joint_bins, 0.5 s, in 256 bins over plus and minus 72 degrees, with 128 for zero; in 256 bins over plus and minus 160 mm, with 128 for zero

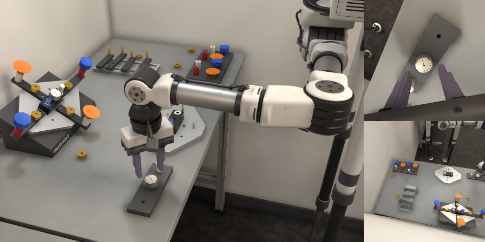R joints -97 93 89 99 -93 -90 46, 589 386 926, 0 -1 -100, 73 68 -1, 44. Torso joints 650. Base. Camera 289 1085 1573, 25 -79 -56, -96 -29 -1

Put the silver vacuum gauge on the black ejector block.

127 125 131 128 132 130 129 103 128 128 128 128
